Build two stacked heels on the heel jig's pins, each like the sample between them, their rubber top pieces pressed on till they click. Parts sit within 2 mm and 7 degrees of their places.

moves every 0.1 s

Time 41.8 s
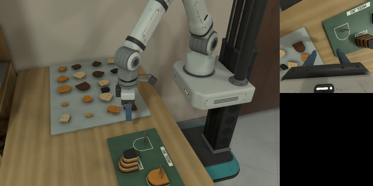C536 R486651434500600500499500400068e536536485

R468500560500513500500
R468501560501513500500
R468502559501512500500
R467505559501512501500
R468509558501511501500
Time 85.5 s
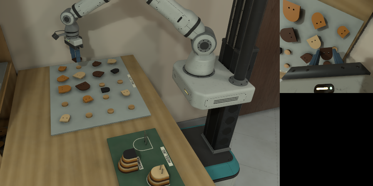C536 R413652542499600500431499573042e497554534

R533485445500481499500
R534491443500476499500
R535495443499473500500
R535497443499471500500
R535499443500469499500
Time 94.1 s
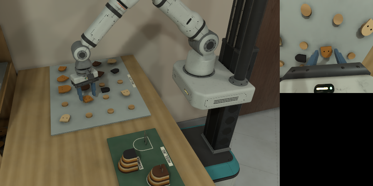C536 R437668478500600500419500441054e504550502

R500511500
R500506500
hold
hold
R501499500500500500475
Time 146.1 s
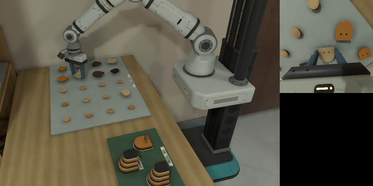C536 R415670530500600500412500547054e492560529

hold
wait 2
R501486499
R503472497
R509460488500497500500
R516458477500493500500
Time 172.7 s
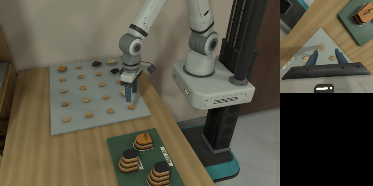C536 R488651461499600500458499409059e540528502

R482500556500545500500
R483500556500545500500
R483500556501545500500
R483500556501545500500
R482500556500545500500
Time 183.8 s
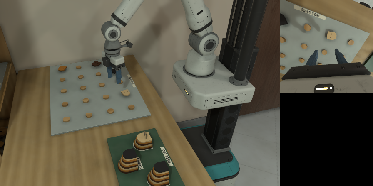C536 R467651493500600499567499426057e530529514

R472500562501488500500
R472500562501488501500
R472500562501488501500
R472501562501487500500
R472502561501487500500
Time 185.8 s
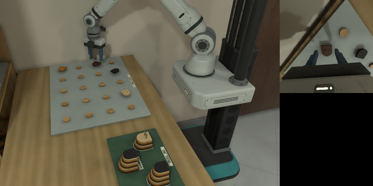C536 R434665565500600500591500459057e504548546

R501513500
R501514500
R500511500
R500506500
R500502500
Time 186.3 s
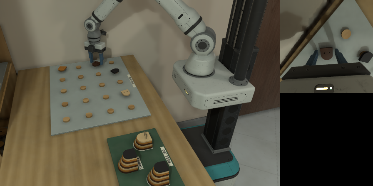C536 R434670565500600500591500459057e502551547

hold
R500500500500500500475
hold
hold
hold
hold
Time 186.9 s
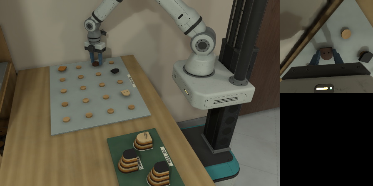C536 R434670565500600500591500459042e502551547

hold
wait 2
R501486499
R503471495
R508460483
R514460468500502500500
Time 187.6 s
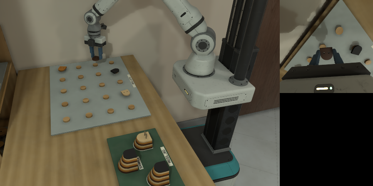C536 R437658560499600500591501459042e507545544

R519467454500504500500
R524476446500507499500
R526485442499509499500
R527491440499510499500
R527495439499511499500
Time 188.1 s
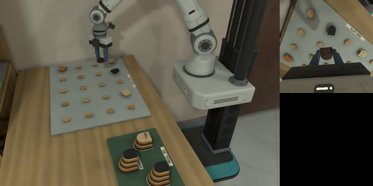C536 R450648530500600500584500445042e521533530

R527497438499512500500
R527499438499512500500
R528500439499512500500
R527500439499512499500
R527500438499512499500
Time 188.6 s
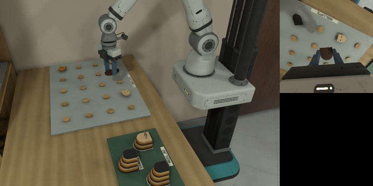C536 R465648498500600500570500428042e531528518

R527500438500512499500
R528501438500512500500
R528501438499512500500
R527500438499512500500
R527500438499511499500
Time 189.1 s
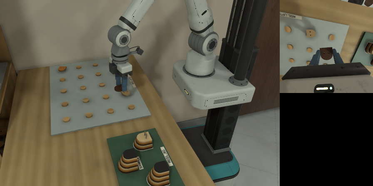C536 R479648465499600501552501415042e537528505

R527501438499511499500
R527501438499512500500
R528501438499512500500
R528500438499510499500
R527501439499508499500
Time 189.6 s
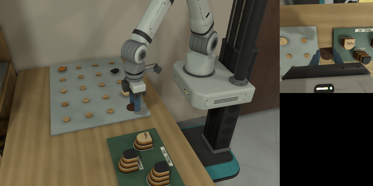C536 R494648433500600501534501406042e540532490

R524501443499505500500
R522501450499503500500
R517500461
R512500473
R506500486
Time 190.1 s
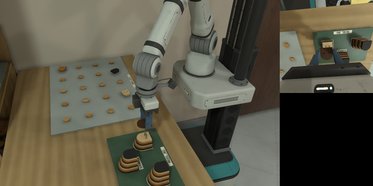C536 R503648412500600500531500405042e543537478

hold
R500500499
R500500500500501500500
hold
hold
hold
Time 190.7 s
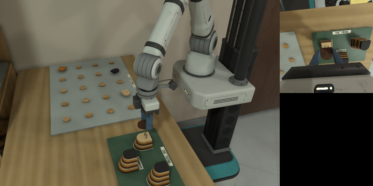C536 R504648412500600500530500405042e543537478

R499508499
R499516499501500499500
R500519500
R500517500
R501513501
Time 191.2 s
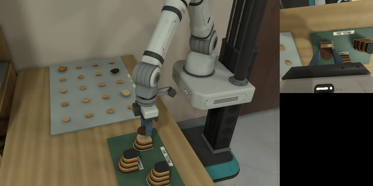C536 R503656412501600501530501405042e541541474

R500510500
R500511500
R500513500
R500512500
R500509501
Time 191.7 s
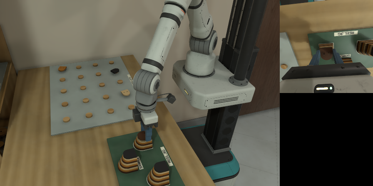C536 R503662412501600501530501405042e539543472

R500505501
hold
hold
R500501500500500500514
R500501500500500500512
hold
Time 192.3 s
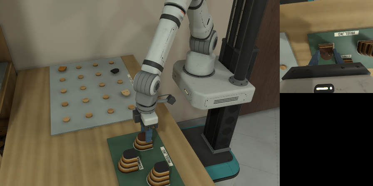C536 R503663412500600501530500405049e539544471

hold
hold
hold
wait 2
R500486500
R498473503
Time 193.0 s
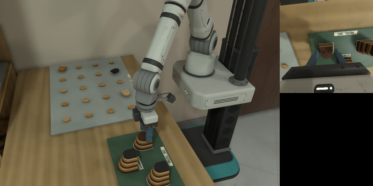C536 R503659412500600501530500405054e539543472

R487470517
R474477532
R464487543500498500500
R459495549500495500500
R457499552500492500500
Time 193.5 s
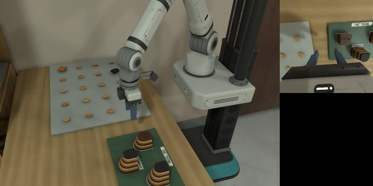C536 R487651432501600500535500406054e536536485

R457500552500489501500
R457500552501486501500
R457500552501485501500
R457501552501484500500
R457501552500484500500
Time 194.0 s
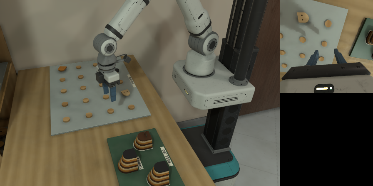C536 R464651459501600500558500419054e527536497

R457500552500484501500
R457500552501484501500
R457500552501484501500
R457501551500484500500
R458501552500484500500
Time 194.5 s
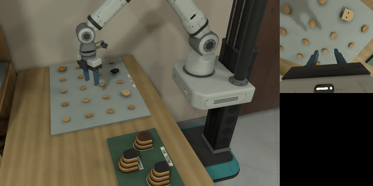C536 R441651487501600499579499439054e515540508

R458501552501484501500
R457501551501484501500
R457500551500484501500
R457501552500484501500
R458500552501484501500
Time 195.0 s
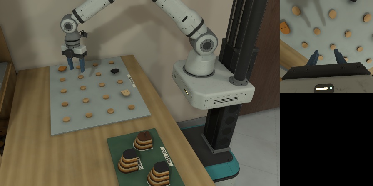C536 R418651515500600499594499465054e501549520

R458501551501485500500
R458503551500485500500
R458507552500487501500
R459510550500490501500
R464516544501493501500
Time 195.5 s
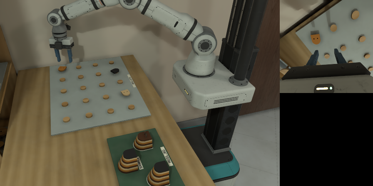C536 R396654542501600499599499488054e486569534

R470521536501496501500
R481523523
R490522512
R496513504
hold
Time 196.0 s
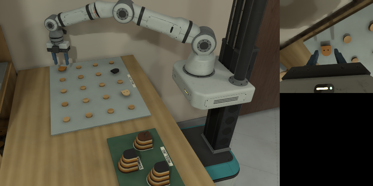C536 R388664551500600500600500490054e478587540

hold
R500500499500499500500
hold
R500500500
hold
hold
